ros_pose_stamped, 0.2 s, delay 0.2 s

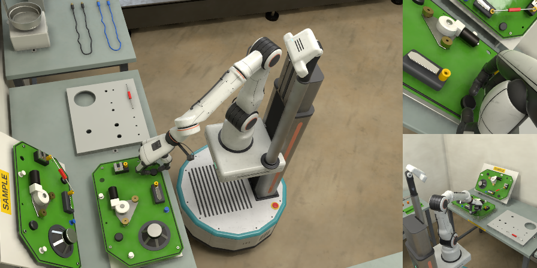R 495 174 29, 0 0 -100, 100 3 0, 16, tips 24 40 155, 25 90 158, 9 64 89, -15 61 80, -32 59 73. Base. Camera 690 1105 1601, -23 -55 -80, -96 26 9
pose: {position: {x: 0.4948, y: 0.1736, z: 0.0292}, orientation: {x: 0.696, y: 0.718, z: 0.001, w: 0.001}}
gripper: {position: 0.0160}
thumb: {thumb_x: 0.0236, thumb_y: 0.0400, thumb_z: 0.1546}
index: {index_x: 0.0248, index_y: 0.0904, index_z: 0.1577}
middle: {middle_x: 0.0088, middle_y: 0.0641, middle_z: 0.0889}
ring: {ring_x: -0.0145, ring_y: 0.0610, ring_z: 0.0797}
little: {little_x: -0.0315, little_y: 0.0589, little_z: 0.0726}
base: {forward: 0.0000, left: 0.0000, turn_left: 0.000}

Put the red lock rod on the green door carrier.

pose: {position: {x: 0.5023, y: 0.1520, z: 0.0812}, orientation: {x: 0.696, y: 0.718, z: 0.002, w: 0.001}}
gripper: {position: 0.0119}
thumb: {thumb_x: 0.0244, thumb_y: 0.0433, thumb_z: 0.1546}
index: {index_x: 0.0242, index_y: 0.0905, index_z: 0.1567}
middle: {middle_x: 0.0088, middle_y: 0.0628, middle_z: 0.1008}
ring: {ring_x: -0.0139, ring_y: 0.0567, ring_z: 0.0891}
little: {little_x: -0.0307, little_y: 0.0562, little_z: 0.0810}
base: {forward: -0.0001, left: 0.0000, turn_left: 0.000}
